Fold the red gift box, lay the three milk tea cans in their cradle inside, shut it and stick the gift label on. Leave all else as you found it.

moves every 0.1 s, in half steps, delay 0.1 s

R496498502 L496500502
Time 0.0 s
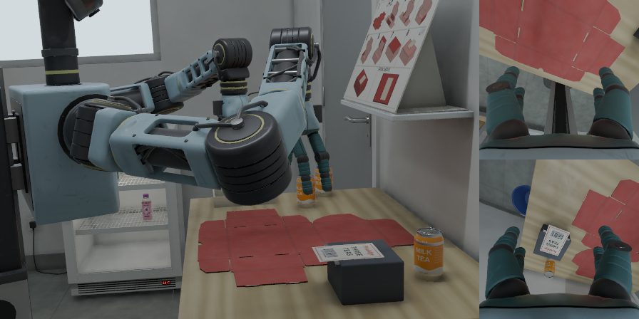C511 R520557484501600500456500590112t519434631i519566631m481566631r481434631e498535418 L495558554500600499542499409112t519566631i519434631m481434631r481566631e449527610

B499504496
B496514485
L495498503 B492527471
B489539459
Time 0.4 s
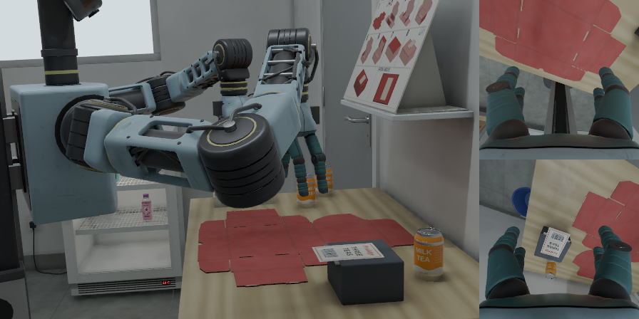C511 R516557482500600501460500592112t519434631i519566631m481566631r481434631e490535419 L494558554500600499538499408112t519566631i519434631m481434631r481566631e449527613

B486549449
B485556441
B484559437
B485558438
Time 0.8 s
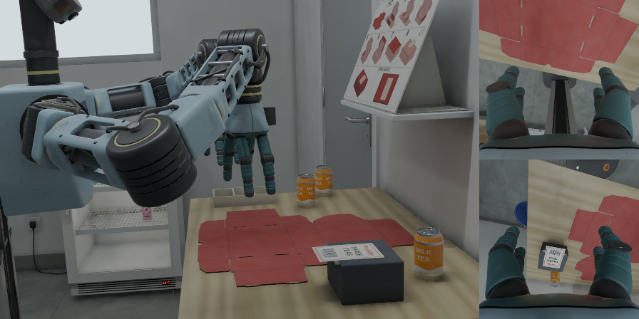C511 R494556484501600500477500597112t519434631i519566631m481566631r481434631e459535424 L485558558500600499522499402112t519566631i519434631m481434631r481566631e452527622

B486555442
B487548448
B489539458
B492527472
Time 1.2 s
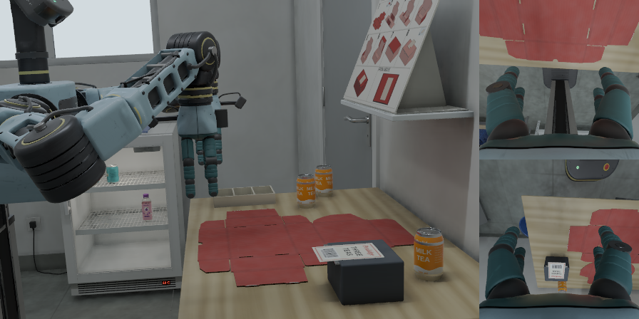C511 R476556487501600500492500600112t519434631i519566631m481566631r481434631e431535434 L478558562500600499506499400112t519566631i519434631m481434631r481566631e456527630

L500500496 B496513486
hold
hold
hold
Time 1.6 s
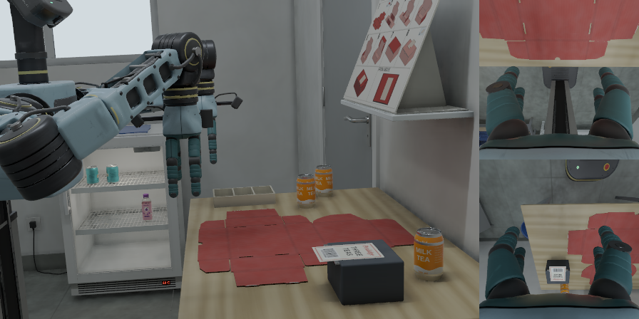C511 R473557487501600500495500600112t519434631i519566631m481566631r481434631e427535436 L478558562500600499504499400112t519566631i519434631m481434631r481566631e456527631

hold
hold
R497498504
hold
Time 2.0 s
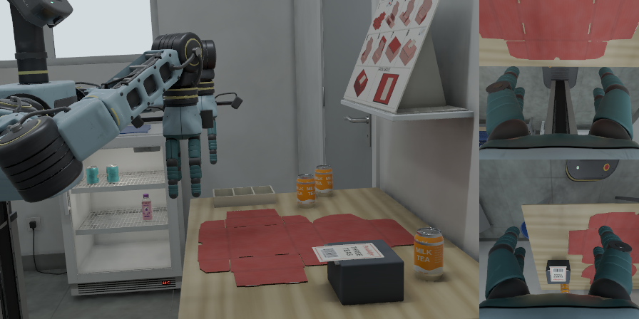C511 R473556488501600500494500600112t519434631i519566631m481566631r481434631e427535436 L477558562500600499504499400112t519566631i519434631m481434631r481566631e456527631

hold
hold
hold
R507528530509500500500t500502500i500498500m500498500r500502500e504502503 L498508519496474500500t500498500i500502500m500502500r500497500e491482524
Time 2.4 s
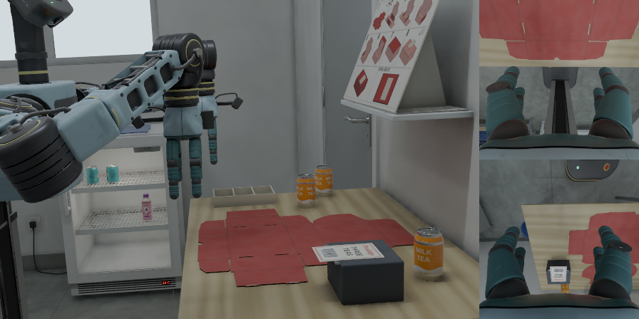C511 R473557487501600500495500600112t519434631i519566631m481566631r481434631e427535436 L477558562500600499504499400112t519566631i519434631m481434631r481566631e456527631

R519558558520500500500t500512500i500488500m500488500r500512500e506510504 L498518534494446501500t500488500i500512500m500512500r500488500e482472551
R528588586531500501500e513524509 L499526549490418502500t500488500i500512500m500512500r500488500e474476570
R531602603536500501500t500511500i500489500m500489500r500511500 L500532555488406503500t500489500i500511500m500511500r500489500
R532612609538502500500t500511499i500490499m500490499r500510499 L501534557487400506500t500489500i500511500m500511500r500489500
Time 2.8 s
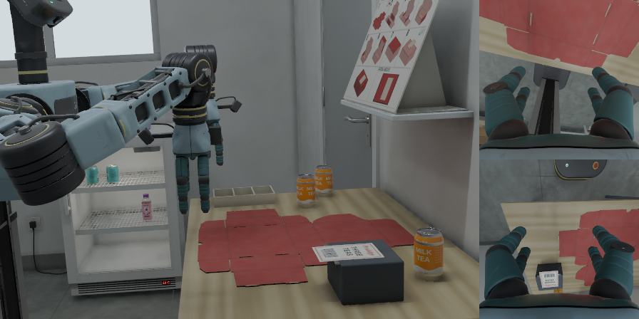C511 R477569499500599514494486599092t519446631i519554632m481554632r481446632e429538437 L478562568501600494541495409091t519553631i519446631m481446631r481554631e453524641

R530612610539502499500t500511500i500489500m500489500r500511500 L501534557486398509500t500489500i500511500m500511500r500489500
R526598596537502498500t500511500i500489500m500489500r500511500 L500536560487396510500t500489500i500511500m500511500r500489500
R521580581530502499500t500512500i500488500m500488500r500512500 L501536562487396510500t500489500i500511500m500511500r500489500
R511550552t500512500i500489500m500489500r500511500 L499536563488398512500t500489500i500511500m500511500r500489500
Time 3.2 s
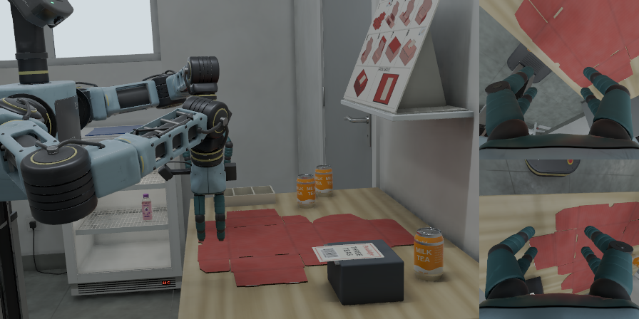C511 R482585515499594533495467594065t519461631i519542631m481542631r481458631e432547441 L478568578501599487585492449065t519540631i519458632m481458632r481542631e446527653

R504526527510500498500t500512500i500489500m500489500r500511500 L498536561487398515500t500489500i500511500m500511500r500489500
R501508511505500497500t500512500i500488500m500488500r500512500 L498536561489398519500t500488500i500512500m500512500r500488500
Rt500512500i500488500m500488500r500512500 L498536561487398519500t500488500i500512500m500512500r500488500
Rt500513500i500487500m500487500r500513500 L500536560488398521500t500487500i500513500m500513500r500487500
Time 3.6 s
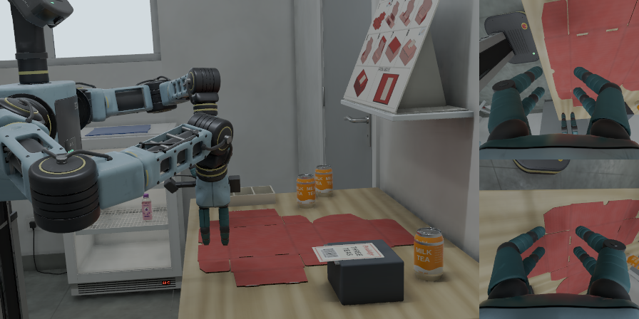C511 R483589519500593537495463593039t519474631i519530632m481530632r481470632e433548442 L478573587502598481600498498041t519527632i519470632m481470632r481530632e440530661

Rt500511500i500487500m500487500r500513500 L500534560489400523500t500488499i500513499m500513499r500487499
Rt500506500i500489500m500489500r500511500 L501534557488400526500t500494499i500512499m500512499r500489499
Rt500503500i500494500m500494500r500506500 L501534557488400526500t500496500i500506500m500506500r500494500
Rt500504499i500495498m500495498r500505498 L501536557487400528500t500499500i500501500m500501500r500499500
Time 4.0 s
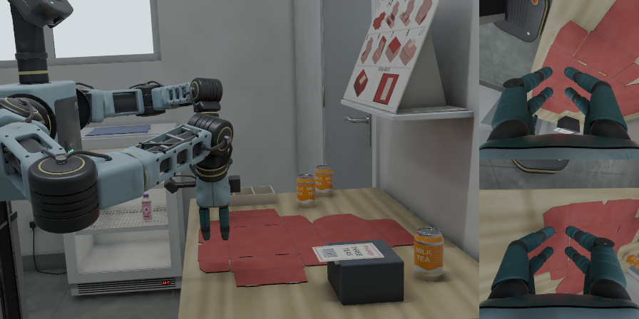C511 R483589519500593538495463593013t519486631i519515632m481515632r481485632e433549442 L478580597502597474579515559013t519514631i519485631m481485631r481515631e429534671

Rt500501500i500498500m500498500r500502500 L501536557488400530500t500491497i500511495m500511495r500489495
Ri500499500m500499500r500501500 L501536557487402533500t500499500i500502500m500502500r500499500
L501534557487404533500t500494498i500511496m500511496r500489496
Rt500499500 L500530551490416529500t500504502i500497502m500497502r500503502
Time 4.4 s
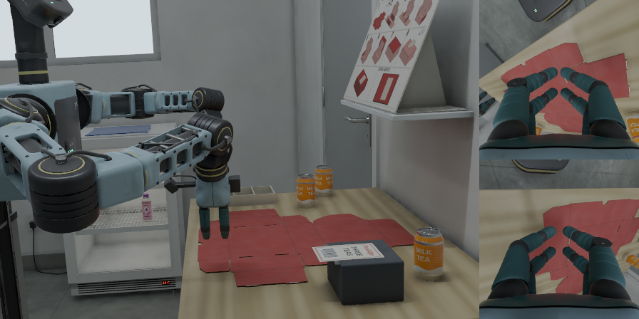C511 R483589519500593538495463593010t519488631i519513631m481513631r481487631e433549442 L478585605501595468538529588004t519510630i519490629m481490629r481511629e422536674

L500524542492430526500
L499516527494456516500
L498508514497478508500
L497502504499492503500
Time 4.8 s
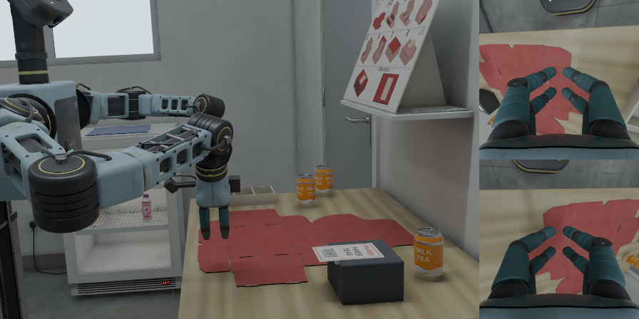C511 R483589519500593537495463593010t519487631i519513631m481513631r481487631e433549442 L478589612501593463498537593009t519513631i519488631m481488631r481513631e416537678

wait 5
R497498499 L497498499
hold
hold
R492532493 L493532494
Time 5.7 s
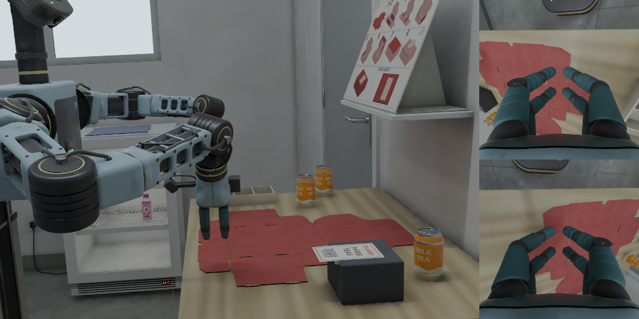C511 R483589519500593537495463593010t519487631i519513631m481513631r481487631e433549441 L478589612501593464497537593009t519513631i519487631m481487631r481513631e416537678

R490566487 L491566491
R490588487 L491586491
R494588492 L495584494
R496574497 L496570495
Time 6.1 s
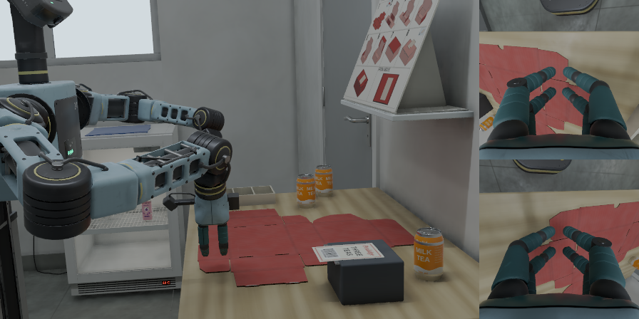C511 R482601517500593538495462593010t519487631i519513631m481513631r481487631e430552441 L477601610501593463497537593009t519513631i519487631m481487631r481513631e416540677

R496554502 L498554496
R495532504 L498532496
R496514506 L497514495
R496504511 L498504490t500501500
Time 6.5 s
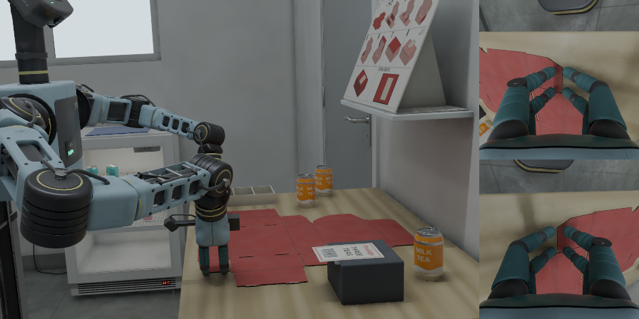C511 R482607518500593537495463593010t519488631i519513631m481513631r481488631e429554441 L477608610501593463497537593008t519512631i519487631m481487631r481513631e417542676

R497502517 L499504485
R500502518 L500504482
R499502516 L500502482
R500500513t500498501 L499502485t500502501
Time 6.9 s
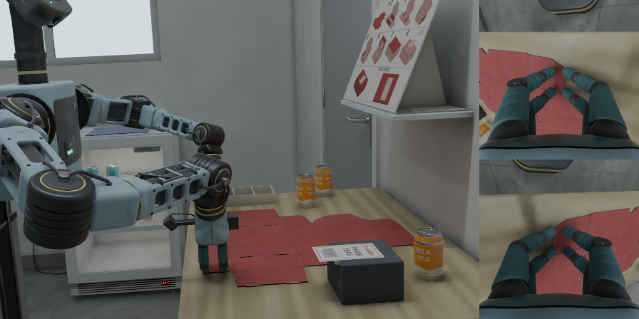C511 R482607520500593537495463593010t519487631i519513631m481513631r481487631e431555442 L477608608501593464497536593009t519513631i519487631m481487631r481513631e418542676

L500502487r500501501
R500502509
Rt500502500
Rr500502500 Lr500498500
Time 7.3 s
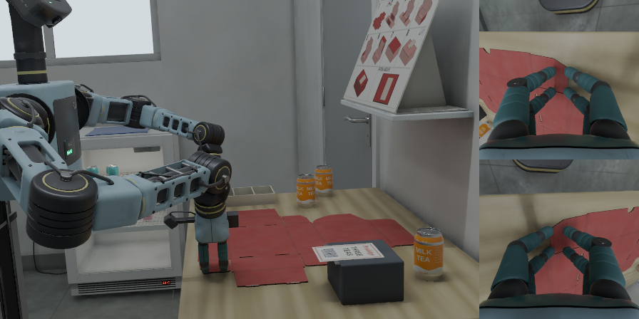C511 R482607521500593537495463593013t519484632i519513631m481513631r481485631e431555443 L477607607501593464497536593011t519515632i519487631m481487631r481515631e419543675

Lt500498500r500497500
Rt500504499
Rr500503500 Lt500497499r500496500
R494504505t500505499 L495504489
R485502501r500503499 L485502487r500495499
R467500496r500503499 L468502480t500497499
R446500488t500505499r500503499 L447502472r500494499
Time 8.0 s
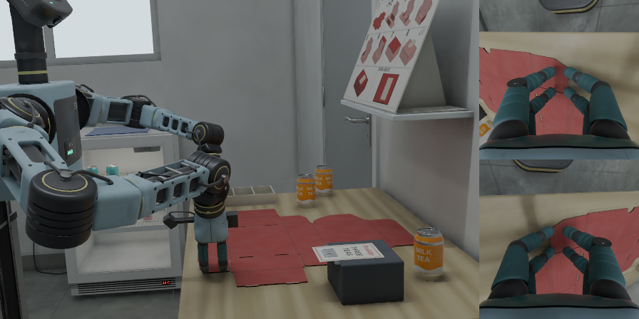C511 R480607520500593536495464593012t519486632i519513631m481513631r481486631e430554442 L476607607502593465497535593011t518515631i519487631m481487631r481515632e418542676

R431500482 L431502466
R426500480r500504499 L423502464t500496499r500494499
R432500483t500506498r500505499 L429502467t500495499e480492509
R446502488t500507498 L442504472t500494499r500493498
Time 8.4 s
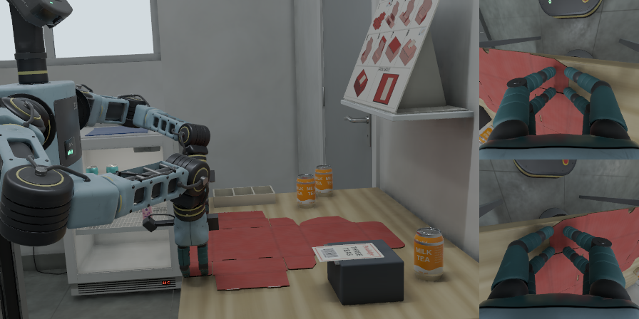C511 R469607516501593536495464593013t519485632i519513631m481513631r481485632e422550436 L465607602502594465497535593011t518515631i519487631m481487631r481515632e414541678

R462500494r500506498 L461502479r500492498
R478496500t500508497 L477500484
R488490503t500509497r500507498 L490494487t500494499r500492498
R495484504t500507497r500506498 L497486493
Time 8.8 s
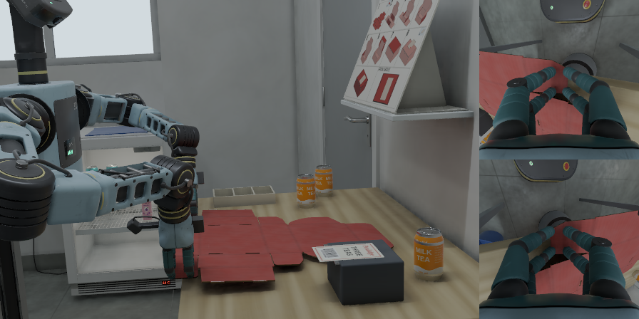C511 R465606515500593537495463593011t519486632i519513631m481513631r481486631e419548434 L461607600502593464497536593009t518513632i519488631m481488631r481513632e413541678

R497478504 L497478493
R496474506t500507497 L497472493r500493497
R496468511i500499500 L497466488t501495498i500498501
R495462518t500508497 L499460483m500498501
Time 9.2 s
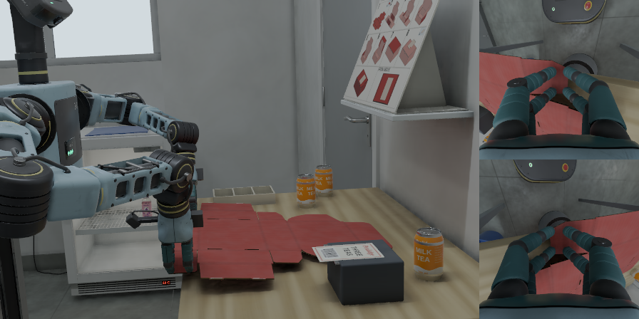C511 R465603515500593537496463593011t519486631i519513631m481513631r481486632e419547434 L460603599501593464496536593009t519514632i519489630m481488631r481514632e412540679

R497458526 L499456474t500494497
R499458531t500504499r500503499 L498456468t500498499r500497499
R499460536t500496502r500498501 L498460463t500503501r500503501
R499464540503500501500t500494502r500496501 L501464460497500499500t500504501i500500499m500500499r500505501
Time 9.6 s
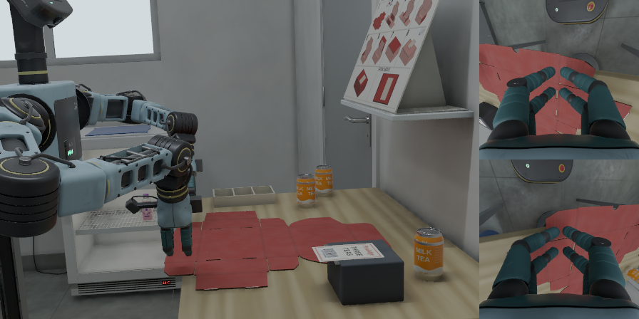C511 R465597519500593537495463593004t519493629i519513631m481513631r481491630e421547435 L461597595501593464497536593006t519509630i519487631m481487631r481508630e415539678

R497472546507500501500 L501472455494500501500r500504501
R495480551509500500500 L500478453491500500500
R496486553513500500500 L501486451487500500500
R496492553515500499500 L499494452484500499500
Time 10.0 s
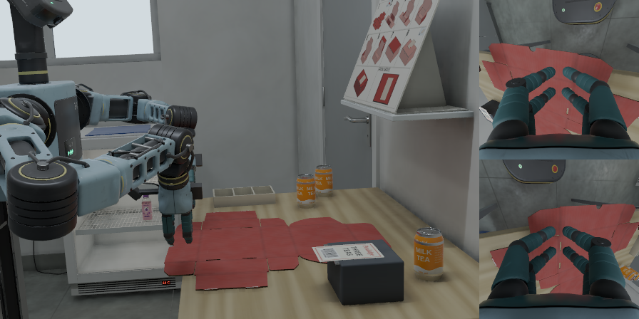C511 R464592528500591541496459591009t519487631i519513631m481513631r481487631e427551439 L461592587501592460497540592009t519513631i519487630m481487631r481512631e421540675

R497502550518500500500 L499504452482500500500
R496512548518500500500 L499514452482500500500
R498520543518500500500 L499522456482500500500
R498526538515500499500 L499528461484500499500
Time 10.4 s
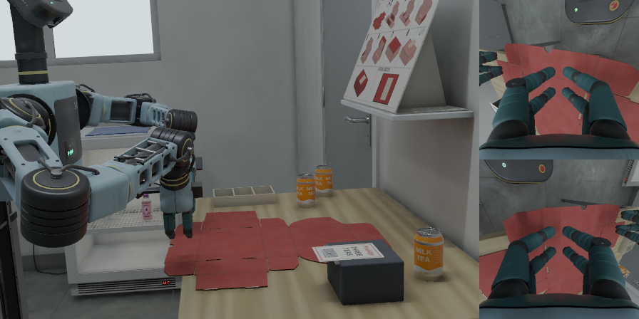C511 R464593536499587550496450587009t519487631i519513631m481513631r481487631e430554441 L461594578501587451497549587009t519513631i519487630m481487630r481512631e424543673

R498532532513500498500 L499532465488500499500
R496534529 L500536471e516512488
R495536522 L500536476e516512488
R497532517 L499532483
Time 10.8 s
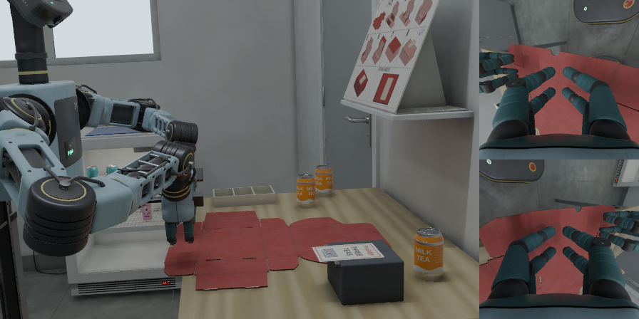C511 R464599541499584554495446584009t519487631i519513631m481513631r481487631e430558443 L462600573502585447497553585009t519513631i519487630m481487630r481512631e426545671

R498526510500500500500 L498526487
R498518505 L499518494
R499510503
hold
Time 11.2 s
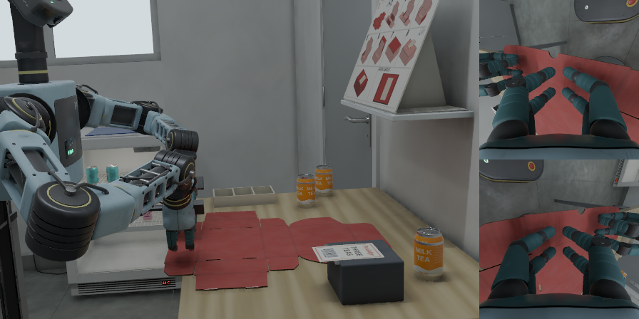C511 R464602543499584554495446584009t519487631i519513631m481513631r481487631e430560444 L462603572502585447497553585009t519513631i519487630m481487630r481512631e428547670

hold
hold
R499474494498500501500 L497474504
R500450487496500500500 L496450511504500500500
R501430471491500500500 L496430524509500500500
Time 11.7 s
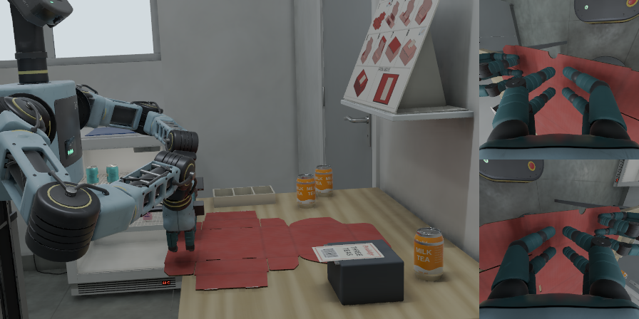C511 R464601542499584554496446584009t519487631i519513631m481513631r481487631e431559444 L462602572502585447497553585009t519513631i519487630m481487630r481512631e427546670

R498426459487500500500 L495424536513500500500
R498422454484500499500 L495422540516500501500
R503424459482500500500 L501424539518500500500
R531444459 L528442540513500500500
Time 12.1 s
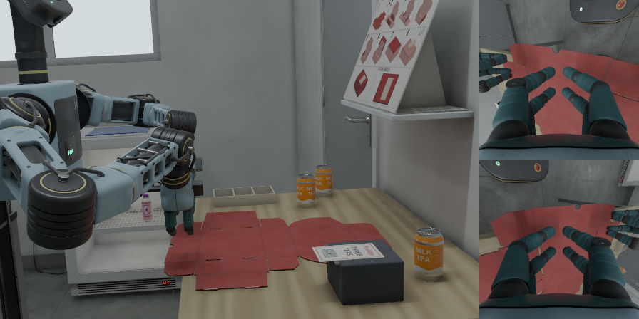C511 R464588536500588548496452588009t519487631i519513631m481513631r481487631e431552442 L461589578502588453497547588010t519513631i519487630m481487630r481512631e426540672

R563466459489500501500 L559466545509500500500
R592484456e524486513 L588484551505500502500
R607492456494500501500 L604492555504500500500
R613498453 L609496557506500499500
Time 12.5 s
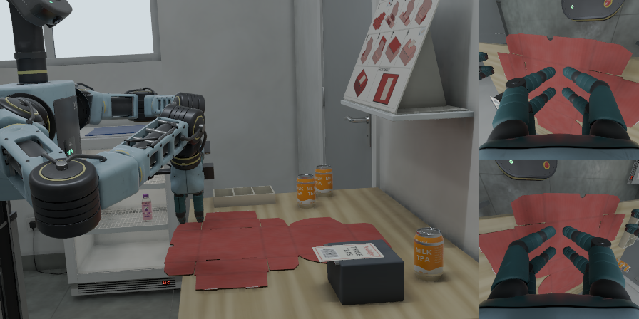C511 R475583529499590543496457590009t519487631i519513631m481513631r481487631e435550443 L471583585501591458496542591010t519513631i519487630m481487630r481512631e427538671

R611502454495500498500 L609500557
R610506452 L610506554505500497500
R611510454495500498500 L612512553505500497500e542496467
R613512453495500498500 L609516552
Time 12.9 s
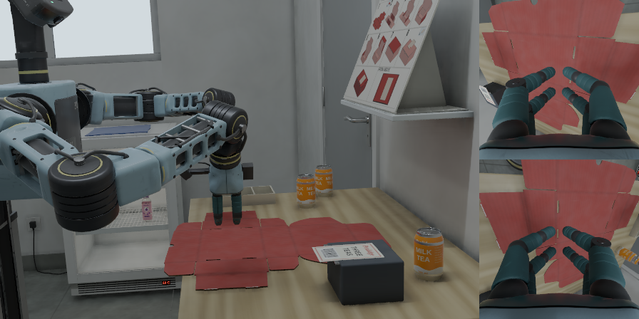C511 R494583521499591541496459591009t519487631i519513631m481513631r481487631e441550449 L490584595501592460497540592010t519513631i519487630m481487630r481512631e433538667

R613512453494500496500 L606516551506498499500
R599512457 L595512546
R579510465 L577510536
R549506477496502497500 L549506523
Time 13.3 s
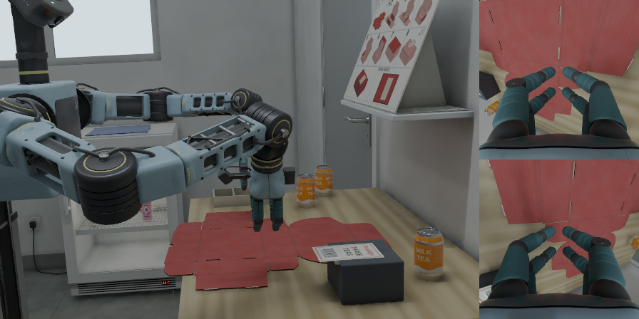C511 R511585515498592539495461592009t519487631i519513631m481513631r481487631e446549455 L506586602500593462496538592010t519513631i519487630m481487630r481512631e439538662

R523502489 L524502513503500496500
R507500497
hold
hold
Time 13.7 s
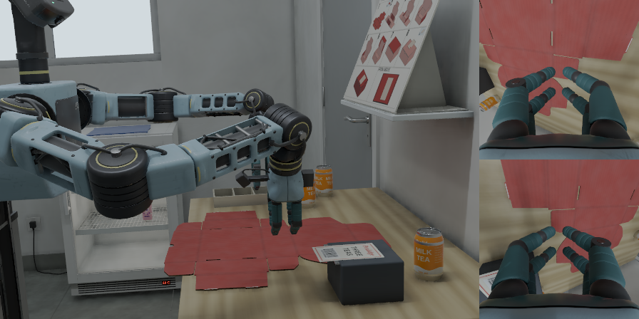C511 R517586512499593538495462593009t519487631i519513631m481513631r481487631e449549458 L512587606501593463497537593010t519513631i519487630m481487630r481512631e442538659

hold
R494544516500504500500 L508544516500504500500
R489586532500508500500e494530507 L516584528500508500500
R489606532500508500500 L516604528
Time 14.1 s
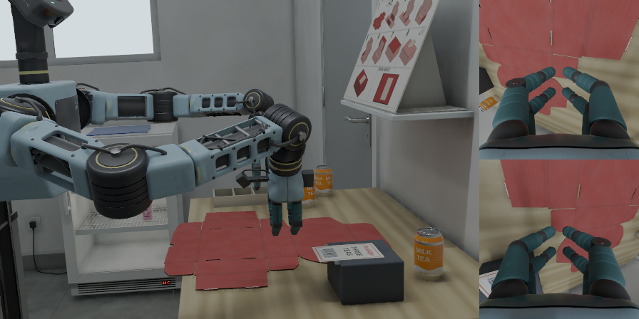C511 R517589513500593538496463593009t519487631i519513631m481513631r481487631e449551458 L513590607501593463498537593010t519513631i519487630m481487630r481512631e442540658

R493598519 L510594515
R496576506 L503574505
R496554502 L499554498
R496530502 L497532495
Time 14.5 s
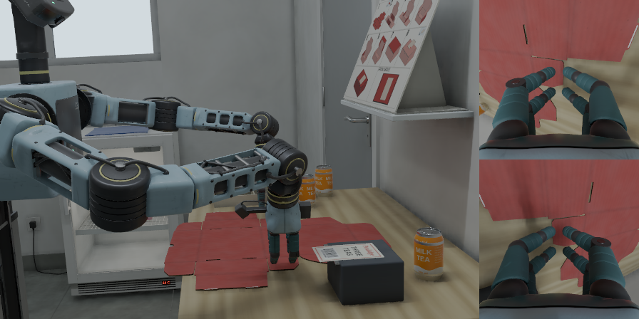C511 R516605517501593537499463593009t519487631i519513631m481513631r481487631e448556460 L515605609499593463500537593010t519513631i519487630m481487630r481512631e443545655

R497514504 L498514492
R498504510 L498506487
R499502516 L500504482i500500501m500500501
R500502518t500499501 L501504479t500501501r500502501
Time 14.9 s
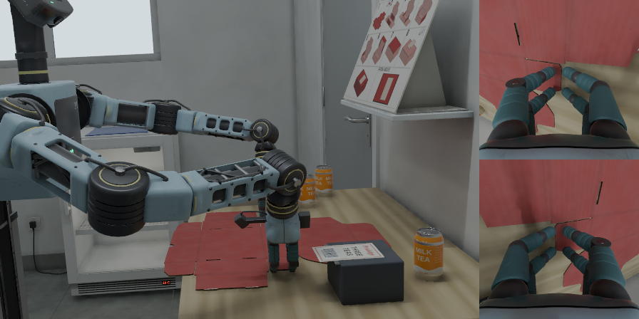C511 R516607517501593537499463593009t519488630i519513631m481513631r481488631e448556460 L515608608500593464500536593009t519512630i519487630m481487631r481512631e444546654

R500502518r500498501 L501504479
R500502513 L499502483t499502501
R500504513 L499504485
Rt500501500
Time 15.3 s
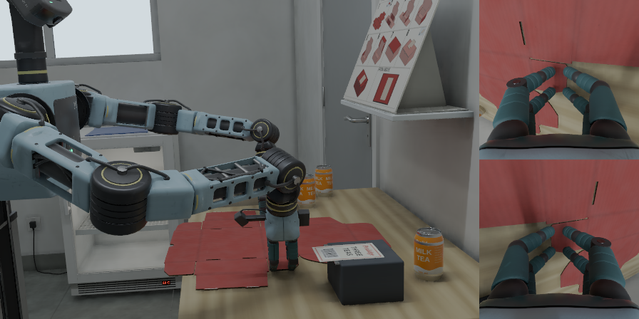C511 R516607519501593537499463593011t519485632i519513631m481513631r481485631e449556462 L515607606500593464500536593012t519515631i519487631m481487631r481515631e445546653

Rr500502500
Lt500498500r500497500
Rt500503500 Lt500497500
Rt500504499r500504499 Lr500496500
Lr500496499
R499506507t500505499r500505499 L499506489t500496499r500495499
R497500508 L498500490
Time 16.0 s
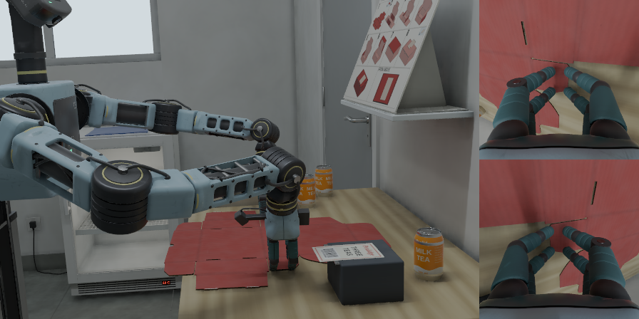C511 R516607519501593537499463593011t519486631i519513631m481513631r481485632e449556462 L515607606500593464500536593012t518515632i519487631m481487631r481515632e445546653

R497494508r500505499 L498494490t500496499r500495499
R498488510t500505499 L498488490r500495499
R498480510 L499480489t500495498r500494498
R496470511r500506498 L497470488t500494498
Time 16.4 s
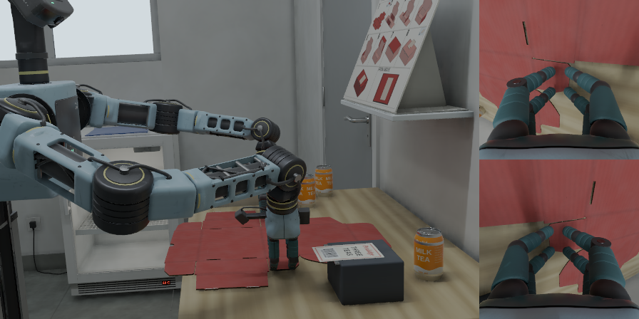C511 R516606520501593536499464593012t519484632i519513631m481513631r481484632e449556461 L516606606500593464500536593013t518516632i519487631m481487631r481516632e445545654

R494470512t500507498 L497472488t500493497r500492497
R496480511t500508497r500507497 L495480489t500492497r500491497
Rr500508497 Lt500492497r500491497
Rt500508497 Lr500491497
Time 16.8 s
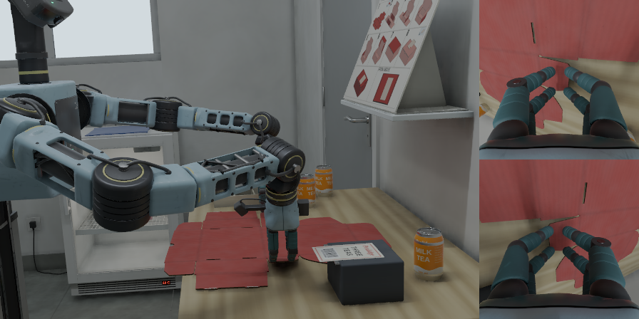C511 R516602520501593536499464593011t519485632i519513631m481513631r481485632e449555461 L515602605500593464500536593012t518515631i519487631m481487631r481515632e445544654

Rt500508497r500508497 Lt500492498
Rt500508497 Lr500491497
R498496510t500508497 L498498490t500492498r500491497
R497484517t500508497 L497486484t500492497r500491497
